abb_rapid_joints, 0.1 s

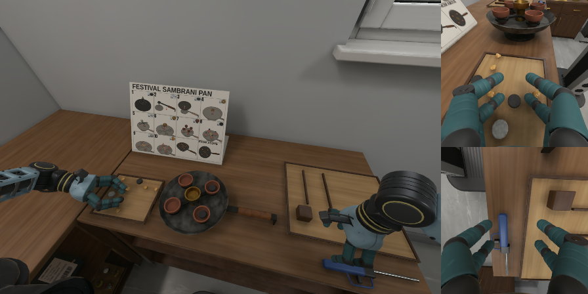R joints 53 75 -62 137 78 -91 57, 334 -246 105, 0 0 -100, 100 4 0, 66, tips 19 -41 132, 19 41 131, -19 41 131, -19 -41 131. L joints 53 87 -94 72 164 -77 -38, 358 426 41, 16 -85 -50, -98 -19 0, 32, tips 19 24 131, 19 -24 131, -19 -24 131, -19 24 131. Torso joints 641. Base. Head 12 45. Camera 132 18 584, 69 15 -71, 21 -98 0
T_ROB_R: MoveAbsJ [53.3,75.3,-61.8,137.3,78.3,-91.1,57.1], vmax, fine, tool0;
T_ROB_R: g_MoveTo 65.5;
T_ROB_R: Set_thumb [18.6,-40.6,131.5];
T_ROB_R: Set_index [18.6,41.1,130.7];
T_ROB_R: Set_middle [-18.6,41.1,131.2];
T_ROB_R: Set_ring [-18.6,-41.5,131.1];
T_ROB_L: MoveAbsJ [53.1,86.5,-94.3,71.8,164.3,-77.2,-38.4], vmax, fine, tool0;
T_ROB_L: g_MoveTo 31.5;
T_ROB_L: Set_thumb [18.6,23.9,131.1];
T_ROB_L: Set_index [18.6,-23.8,131.0];
T_ROB_L: Set_middle [-18.6,-23.9,130.8];
T_ROB_L: Set_ring [-18.6,24.0,131.0];
Set_torso [641.4];
Set_base [0.0,0.0,0.0];
Set_head [12.0,44.9];

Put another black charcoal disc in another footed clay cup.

T_ROB_R: g_MoveTo 65.8;
T_ROB_R: Set_thumb [18.6,-40.8,131.5];
T_ROB_R: Set_index [18.6,41.3,130.7];
T_ROB_R: Set_middle [-18.6,41.9,131.1];
T_ROB_R: Set_ring [-18.6,-42.1,131.0];
T_ROB_L: MoveAbsJ [52.7,85.8,-94.5,71.1,164.5,-77.0,-38.9], vmax, fine, tool0;
T_ROB_L: g_MoveTo 31.3;
T_ROB_L: Set_thumb [18.6,23.9,131.0];
T_ROB_L: Set_index [18.6,-23.3,131.2];
T_ROB_L: Set_middle [-18.6,-23.8,130.9];
T_ROB_L: Set_ring [-18.6,23.8,131.0];
Set_base [0.0,0.1,0.0];
